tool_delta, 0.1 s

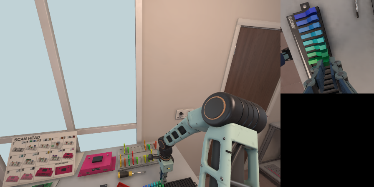R 141 672 414, 0 100 0, -18 0 98, 13. Base. Camera 757, 0 28 96, 100 0 0

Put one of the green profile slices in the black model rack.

R499500502500500500495
